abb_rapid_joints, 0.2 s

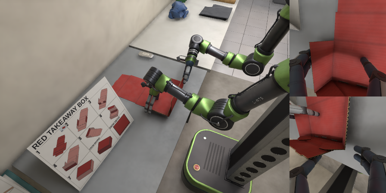R joints 9 -3 101 75 -106 91, 420 -97 82, -3 55 -84, 11 -83 -55, 81, tips 0 -50 146, 12 48 147, -12 48 147. L joints -10 12 88 27 -95 102, 536 123 33, 2 22 -98, -2 -98 -22, 116, tips 0 67 146, 12 -66 147, -12 -66 147. Torso joints 636. Base. Camera 305 713 847, 28 -58 -76, -90 -43 0
T_ROB_R: MoveAbsJ [9.2,-3.3,100.5,74.6,-106.2,90.7], vmax, fine, tool0;
T_ROB_R: g_MoveTo 81.1;
T_ROB_R: Set_thumb [0.0,-50.0,145.8];
T_ROB_R: Set_index [11.5,48.1,146.8];
T_ROB_R: Set_middle [-11.5,48.2,146.8];
T_ROB_L: MoveAbsJ [-9.7,12.5,87.7,27.1,-94.7,101.7], vmax, fine, tool0;
T_ROB_L: g_MoveTo 115.7;
T_ROB_L: Set_thumb [0.0,67.2,145.7];
T_ROB_L: Set_index [11.5,-65.7,146.9];
T_ROB_L: Set_middle [-11.5,-65.6,146.9];
Set_torso [636.4];
Set_base [0.0,0.0,0.0];

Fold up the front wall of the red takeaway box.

T_ROB_R: MoveAbsJ [9.7,-2.0,97.3,76.8,-105.8,91.4], vmax, fine, tool0;
T_ROB_R: g_MoveTo 79.4;
T_ROB_R: Set_thumb [0.0,-48.2,145.4];
T_ROB_R: Set_index [11.5,47.5,146.4];
T_ROB_R: Set_middle [-11.5,47.6,146.6];
T_ROB_L: MoveAbsJ [-11.7,12.7,85.1,22.7,-92.9,102.9], vmax, fine, tool0;
T_ROB_L: g_MoveTo 121.2;
T_ROB_L: Set_thumb [0.0,73.0,144.1];
T_ROB_L: Set_index [11.5,-66.1,147.0];
T_ROB_L: Set_middle [-11.5,-66.2,147.1];
Set_torso [635.1];
Set_base [0.0,0.1,0.0];
